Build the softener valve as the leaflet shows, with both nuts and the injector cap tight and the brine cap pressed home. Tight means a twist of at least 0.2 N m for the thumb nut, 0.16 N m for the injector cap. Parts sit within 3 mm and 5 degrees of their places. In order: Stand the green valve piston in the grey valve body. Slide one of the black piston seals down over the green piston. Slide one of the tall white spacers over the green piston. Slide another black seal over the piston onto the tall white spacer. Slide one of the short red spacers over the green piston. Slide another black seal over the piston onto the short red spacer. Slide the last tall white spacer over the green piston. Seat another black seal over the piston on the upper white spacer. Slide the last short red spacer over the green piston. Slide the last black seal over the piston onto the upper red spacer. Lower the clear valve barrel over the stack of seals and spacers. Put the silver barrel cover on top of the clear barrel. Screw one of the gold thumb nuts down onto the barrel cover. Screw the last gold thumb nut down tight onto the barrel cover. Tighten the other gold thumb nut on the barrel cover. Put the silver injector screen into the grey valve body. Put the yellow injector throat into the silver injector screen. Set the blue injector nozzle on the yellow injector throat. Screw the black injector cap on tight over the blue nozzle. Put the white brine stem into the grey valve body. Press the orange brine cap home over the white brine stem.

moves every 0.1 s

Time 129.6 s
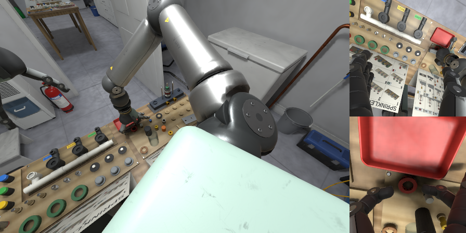C552 R440652351500600500558500581045t500467629i523601631m500530630r477601630e492526361 L401565316500600500554500584126t500576645i523426647m500426647r477426647e425498243

R501507498500501500500
R502507499
R502505500500501500500e496502499
hold
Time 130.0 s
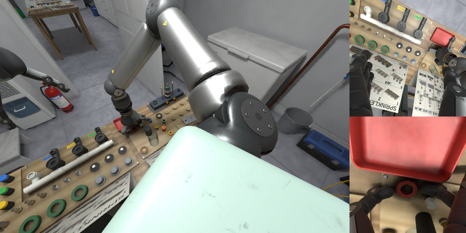C552 R441655351500600500560500580045t500467629i523601631m500530630r477601630e491528361 L401565316500600500554500584126t500576645i523426647m500426647r477426647e425498243

R500500499
hold
hold
hold
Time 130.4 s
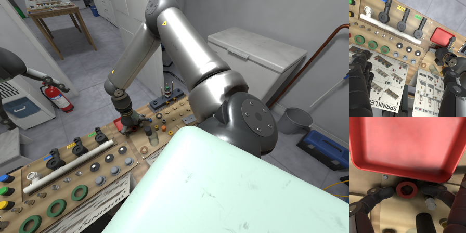C552 R440656351500600500560500580045t500467629i523601631m500530630r477601630e491528361 L401565316500600500554500584126t500576645i523426647m500426647r477426647e425498243

hold
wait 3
Rt500502500i500502498m500497500
Rt500503500m500495500
hold
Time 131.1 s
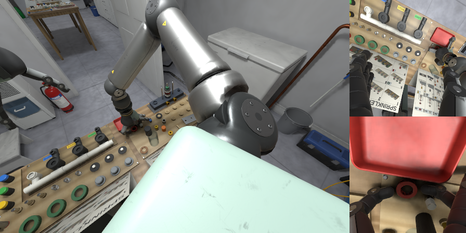C552 R440656351500600500560500580043t500468629i523600631m500529630r477601630e491527361 L401565316500600500554500584126t500576645i523426647m500426647r477426647e425498243

Rt500505499m500495500
Rt500506499m500495500
Rt500505500m500495500
Rt500504500m500495500
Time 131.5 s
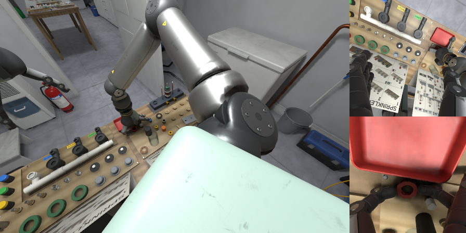C552 R441656351500600500560500580033t500473629i523600632m500523630r477601630e491527361 L401565316500600500554500584126t500576645i523426647m500426647r477426647e425498243

Rt500499500m500499500r500501499
Rt500501499i500500499m500496498r500499501
Ri500497503m500495497r500495504
Rt500504499i500495504m500494498r500494505
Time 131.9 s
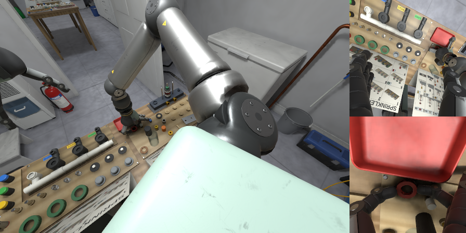C552 R440656351500600500560500580032t500473629i523598633m500522630r477600632e491527361 L401565316500600500554500584126t500576645i523426647m500426647r477426647e425498243

Rt500504499i500495504r500493505
Ri500496503r500494505
Ri500496503r500494505
Rr500494505
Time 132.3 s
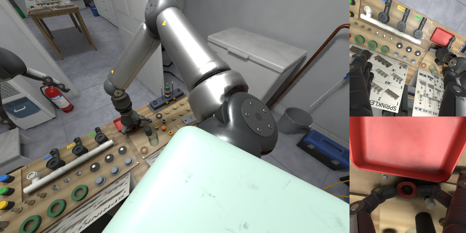C552 R441655351501600500560499580031t500473629i523593637m500522630r477597634e490527361 L401565316500600500554500584126t500576645i523426647m500426647r477426647e425498243

hold
hold
hold
hold
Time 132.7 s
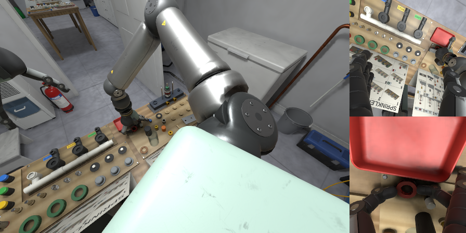C552 R441655352501600501560499580031t500473629i523591638m500522630r477596635e490527361 L401565316500600500554500584126t500576645i523426647m500426647r477426647e425498243

hold
R500499498
R500497498
R500495498
R500495498
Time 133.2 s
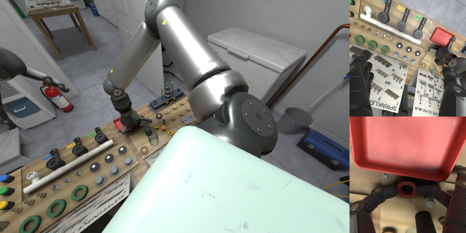C552 R441654351501600501560499580031t500473629i523591638m500522630r477593637e491527361 L401565316500600500554500584126t500576645i523426647m500426647r477426647e425498243

R500495499
R500494499
R500495499
hold
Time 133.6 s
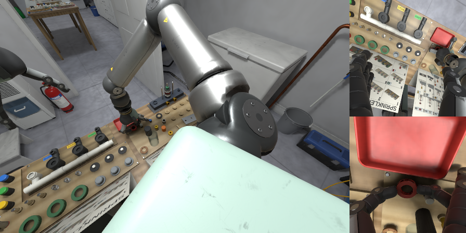C552 R440653351500600500560500580031t500473629i523591638m500522630r477591639e492525361 L401565316500600500554500584126t500576645i523426647m500426647r477426647e425498243

hold
hold
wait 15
R501489499
R501478499
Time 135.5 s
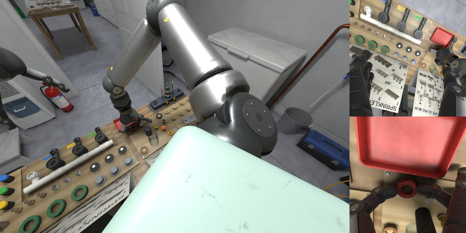C552 R440651351500600500560500580031t500473629i523591639m500522630r477591639e492524361 L401565316500600500554500584126t500576645i523426647m500426647r477426647e425498243

R503470502500501501500
R506467505500504500500
R510470511500510500500
R514475517500515500500
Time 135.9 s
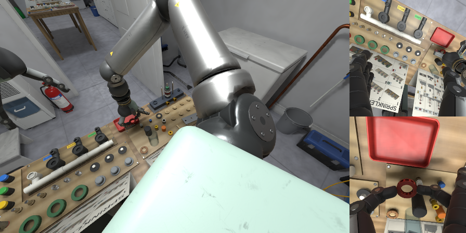C552 R443638354499600500566500575031t500473629i523591639m500522630r477591639e500517361 L401565316500600500554500584126t500576645i523426647m500426647r477426647e425498244

R516478521500517500500
R517479522500518499500
R518479522500518499500
R519479522500518500500e526499504
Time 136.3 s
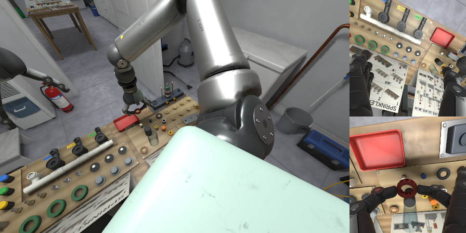C552 R450629364500600500583500555031t500473629i523591639m500522630r477591639e513513363 L401565316500600500554500584126t500576645i523426647m500426647r477426647e425498243

R519480522500517500500
R519480523500517500500
R517480522500518499500
R517480521500518499500
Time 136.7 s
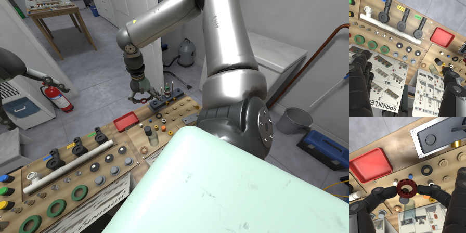C552 R457622374499600499594501534031t500473629i523591639m500522630r477591639e524513364 L401565316500600500554500584126t500576645i523426647m500426647r477426647e425498243

R517483521501517500500
R518486522501518500500
R520491523500518500500
R521496524500518501500e516511504
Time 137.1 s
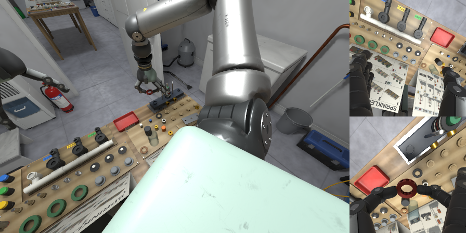C552 R466615385499600500600501504031t500473629i523591639m500522630r477591639e533513364 L401565316500600500554500584126t500576645i523426647m500426647r477426647e425498243

R521499525500518501500
R521499526500517501500
R521498525501517501500
R522498525501518501500
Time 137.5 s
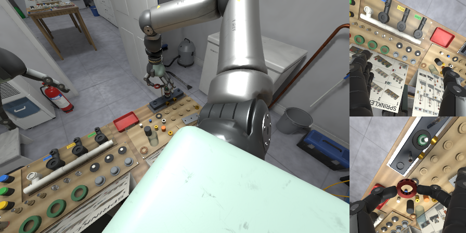C552 R475615397497600500597503477031t500473629i523591639m500522630r477591639e541518365 L401565316500600500554500584126t500576645i523426647m500426647r477426647e424498243

R522498525500518501500
R522499525500517501500
R521500523500516501500
R518503520501515501500
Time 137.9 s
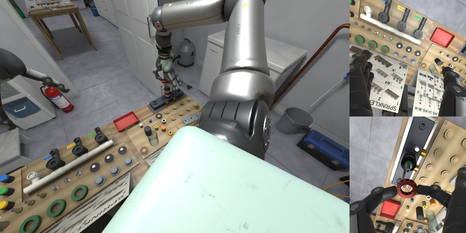C552 R484615408495600500588505453031t500473629i523591639m500522630r477591639e546521365 L401565316500600500554500584126t500576645i523426647m500426647r477426647e424498243

R511507511501509500500
R505511502
R501507498
hold
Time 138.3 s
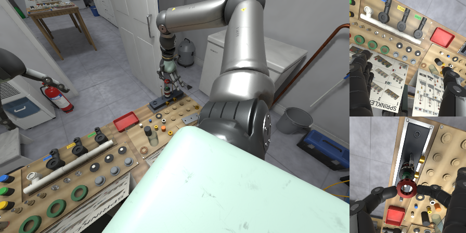C552 R487619411495600501584505446031t500473629i523591639m500522630r477591639e546524365 L401565316500600500554500584126t500576645i523426647m500426647r477426647e424498243

hold
hold
R500500499500500499500
R499501499
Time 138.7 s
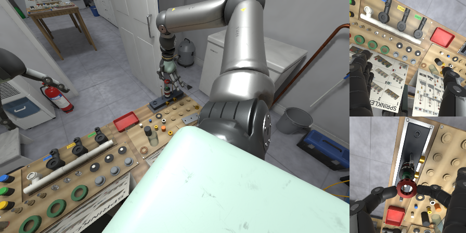C552 R487619412495600501584505446031t500473629i523591639m500522630r477591639e545523366 L401565316500600500554500584126t500576645i523426647m500426647r477426647e424498243

R498501498500500498500
R498501498499500497500
R499504498
R500506498
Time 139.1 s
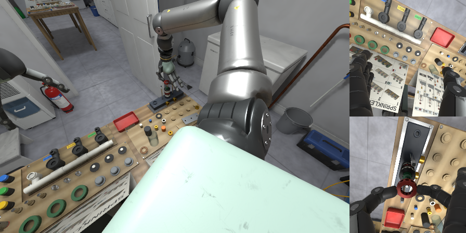C552 R486621412499600500584501446031t500473629i523591639m500522630r477591639e542522366 L401565316500600500554500584126t500576645i523426647m500426647r477426647e424498243

R502508498
R502508498e498507503
R501508498
R500507499
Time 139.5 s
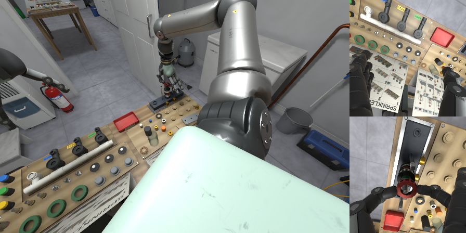C552 R486625411499600500584501446031t500473629i523591639m500522630r477591639e542525367 L401565316500600500554500584126t500576645i523426647m500426647r477426647e424498243

R500504499
R500502499
hold
hold
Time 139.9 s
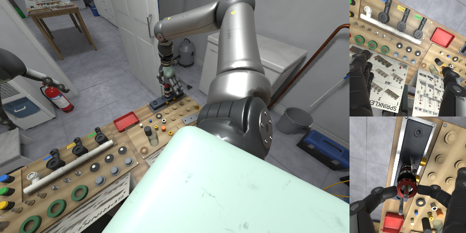C552 R486627412499600500584501446031t500473629i523591639m500522630r477591639e541525367 L401565316500600500554500584126t500576645i523426647m500426647r477426647e424498243

hold
R500500498
R500502498
R499504498
R499504499
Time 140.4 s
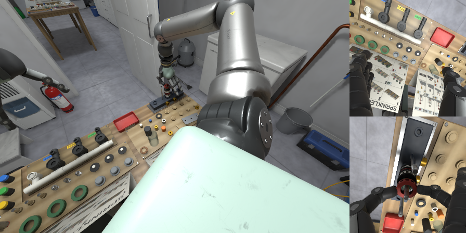C552 R486628411499600500584501446031t500473629i523591639m500522630r477591639e541526367 L401565316500600500554500584126t500576645i523426647m500426647r477426647e424498243

R500504499
R501504498t500504498m500496500
R501505498
R501505498
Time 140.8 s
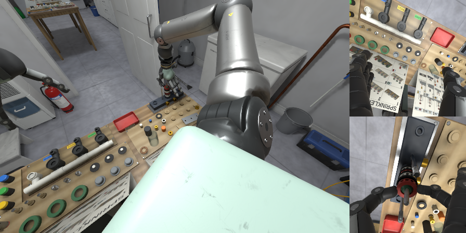C552 R486631411499600500584501446031t500474629i523591639m500522631r477591639e540527368 L401565316500600500554500584126t500576645i523426647m500426647r477426647e424498243

R500503499
R500501498
R501501498
hold
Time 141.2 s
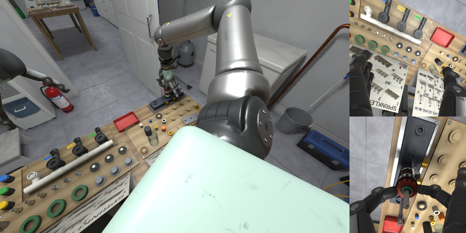C552 R486632412499600500584501446030t500474628i523591639m500522631r477591639e540527368 L401565316500600500554500584126t500576645i523426647m500426647r477426647e424498243

hold
hold
Rt500502499m500497499
R501499499t500499500m500499500
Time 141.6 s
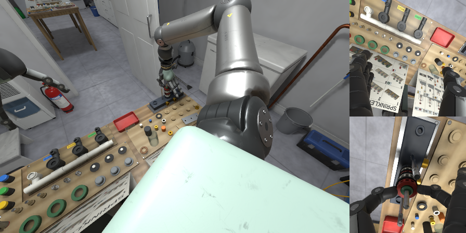C552 R486632412499600500584501446031t500474628i523591639m500522631r477591639e540527368 L401565316500600500554500584126t500576645i523426647m500426647r477426647e424498243

Rm500501500
Rt500499500
Rt500499500m500502500
R501498498t500499500
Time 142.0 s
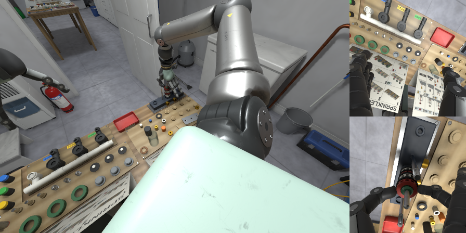C552 R486632412499600500584501446033t500472628i523591639m500524631r477591639e540527368 L401565316500600500554500584126t500576645i523426647m500426647r477426647e424498243

R501492498t500494501i500501499m500506500
R501485498t500492501i500506496m500509500r500506495
R501477497t500494501i500507494m500507500r500505496
R501473497500500499500t500498500i500509493
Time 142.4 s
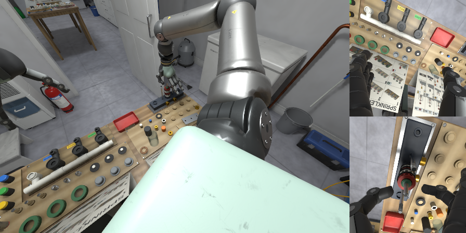C552 R486625411499600500584501446047t500466629i523596635m500531631r477592638e542525367 L401565316500600500554500584126t500576645i523426647m500426647r477426647e424498243

R500472498i500507494m500501500r500510492
R500473499
R501479499i500502498e497495498
R501486499i500503497
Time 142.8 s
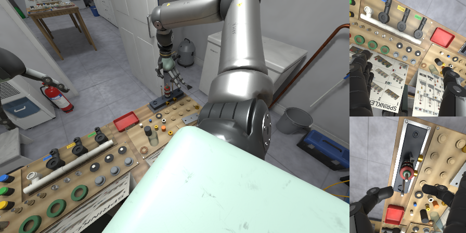C552 R486615411499600500584501446047t500467629i523599632m500532631r477601631e542520365 L401565316500600500554500584126t500576645i523426647m500426647r477426647e424497243

R501493498r500502498
hold
Rr500501499
Rr500502498
Rr500503497
Rt500495506m500505505
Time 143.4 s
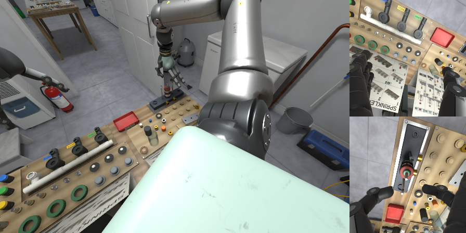C552 R486613411499600500584500446047t500467629i523600632m500532631r477600631e542520365 L401565316500600500554500584126t500576645i523426647m500426647r477426647e425498243

Rt500484514m500518514
Rt500472517m500533516
Rt500466512m500536511
hold
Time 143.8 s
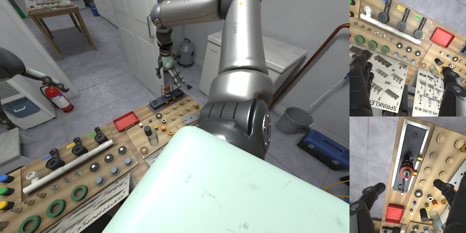C552 R486614411499600500584500446101t500443646i523600632m500562647r477600631e542520365 L401565316500600500554500584126t500576645i523426647m500426647r477426647e425498243

Rt500484500m500512499
Rt500491498m500503499
hold
R500499497t500500499i500503497m500499500r500502498
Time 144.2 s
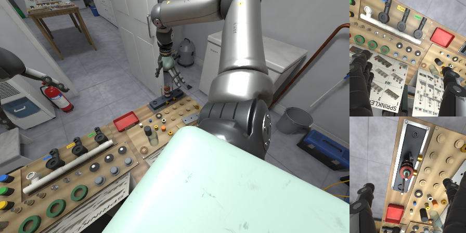C552 R486614411500600500584500446126t500426645i523600632m500574646r477600631e542520365 L401565316500600500554500584126t500576645i523426647m500426647r477426647e425498243

R499499490500498500500t500505499m500495500
R497500482500497500500t500508500m500492500e501496499
R495501473500496500500t500510500m500490500
R494500468500495500500t500510500m500489500e504495497
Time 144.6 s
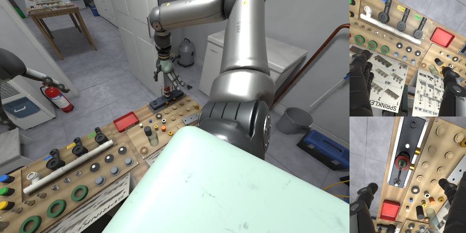C552 R485615404500600500586500449115t500433645i523599632m500566647r477600632e544519364 L401565316500600500554500584126t500576645i523426647m500426647r477426647e424498243

R494500466500495500500t500509500m500489500
R493501466500495500500m500489500
R492506468500494500500t500505500m500489500
R491510470499494500500t500506500m500489500
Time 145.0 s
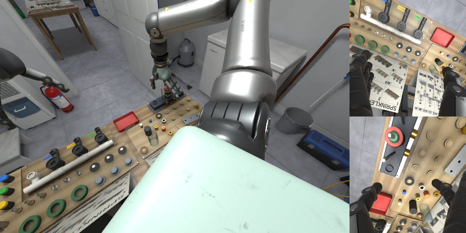C552 R481617389500600500591500458091t500442646i523599632m500551647r477600632e547518364 L401565316500600500554500584126t500576645i523426647m500426647r477426647e424498243

R490516473499494500500t500507500m500489500
R490521476500495500500t500508499m500489500
R491523478500495500500t500508499m500488500
R491523480500495500500t500508500m500489500
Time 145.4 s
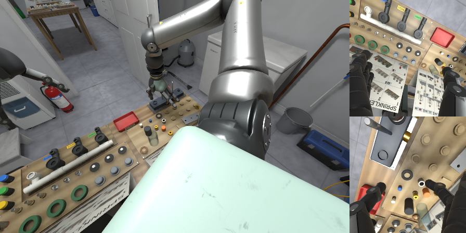C552 R477626379500600500594500465070t500450645i523599632m500538647r477600632e542519365 L401565316500600500554500584126t500576645i523426647m500426647r477426647e425498243

R493525482500496501500t500509500m500495500
R494529484500496501500t500509500m500496500
R497531490t500509500
R499530495t500509500
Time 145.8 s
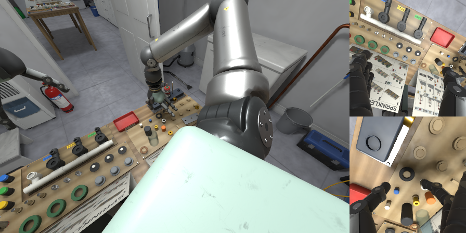C552 R475640374500600500595500469056t500459645i523599632m500533647r477600632e535523367 L401565316500600500554500584126t500576645i523426647m500426647r477426647e425498243

R500524498t500501500i500503497m500496499
R500515499t500504499i500501499m500491498r500500499
R501506498t500502500i500503497m500499500r500503497
Rt500501500
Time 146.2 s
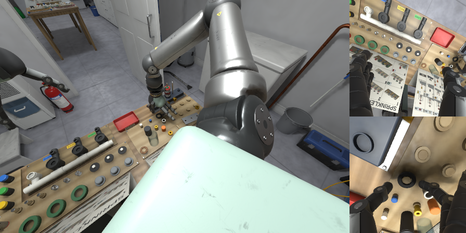C552 R474646374500600500595500469048t500462645i523598633m500528646r477598634e532526368 L401565316500600500554500584126t500576645i523426647m500426647r477426647e425498243

Rt500503500i500503498m500505501r500502498
Rt500503500r500502498
R500499499i500504496
R499502499r500503498
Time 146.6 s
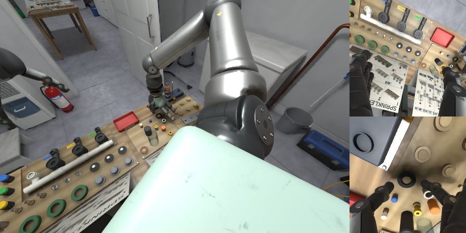C552 R474646374500600500595500469049t500465645i523601631m500532647r477596635e533526369 L401565316500600500554500584126t500576645i523426647m500426647r477426647e425498243

R499505499
R499508499r500504497
R499509499r500505496
R499507499
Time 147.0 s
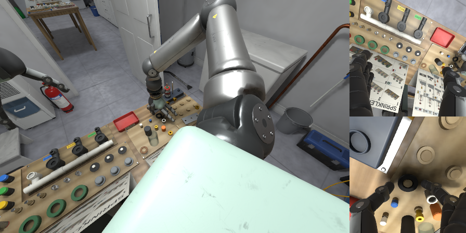C552 R474650374500600500595500469049t500465645i523602629m500532647r477601631e530527369 L401565316500600500554500584126t500576645i523426647m500426647r477426647e425498243

R500504498
R500501498
hold
hold
R501500499t500502500m500498500
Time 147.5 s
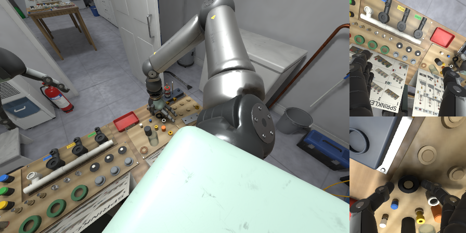C552 R473651374500600500595500469049t500465645i523602629m500532647r477603629e529528369 L401565316500600500554500584126t500576645i523426647m500426647r477426647e425498243

Rt500505500m500495500e500504501
Rt500509500m500491500
R501499499t500505500m500495500
Rt500505500m500495500
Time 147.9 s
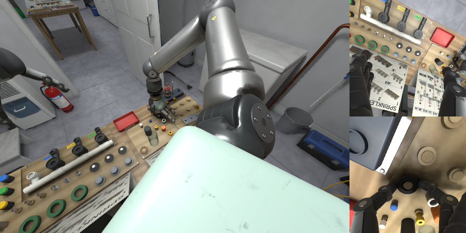C552 R474651374500600500595500469037t500471645i523602629m500527647r477603629e530528369 L401565316500600500554500584126t500576645i523426647m500426647r477426647e425498243

Rt500501500m500499500
Rt500504499i500498502m500493498r500498501
Rt500507498i500496504m500489497r500495504
Rt500508498i500494505m500488497r500494505
Rt500508498i500494505m500488497r500494505
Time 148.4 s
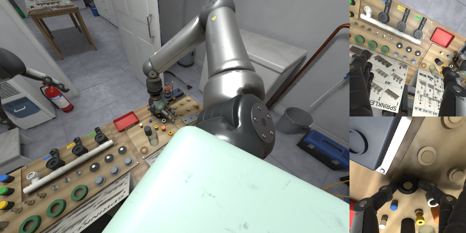C552 R474651374500600500595500469035t500472645i523600632m500525646r477599632e530528370 L401565316500600500554500584126t500576645i523426647m500426647r477426647e425498243

R500496499t500508498i500494505r500494505
R500494499i500494505r500494505
R501492499i500493505r500493505
R501490499
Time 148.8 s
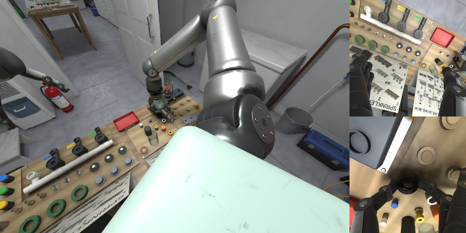C552 R474649374500600500595500469034t500473645i523593637m500525646r477592638e531528369 L401565316500600500554500584126t500576645i523426647m500426647r477426647e425498243

R500489499
R501490498i500496503r500495503
R501492498i500495503r500495503
R500494499
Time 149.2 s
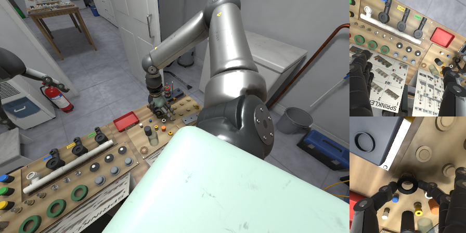C552 R474646374500600500595500469034t500473645i523589640m500525646r477587641e532526369 L401565316500600500554500584126t500576645i523426647m500426647r477426647e425498243

R500496499i500499500r500496502
Ri500499500
Ri500498501
Ri500496502r500498501
R501498499
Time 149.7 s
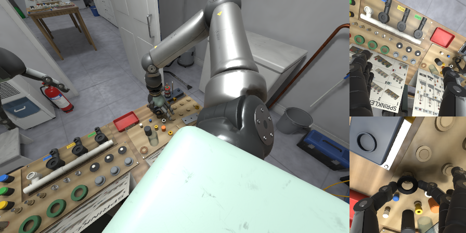C552 R474645374500600500595500469034t500473645i523582643m500525646r477582644e532526369 L401565316500600500554500584126t500576645i523426647m500426647r477426647e425498243

R502490501500501500500
R504479504500503500500i500497501r500498501
R505470506500504500500
R506465508500505500500
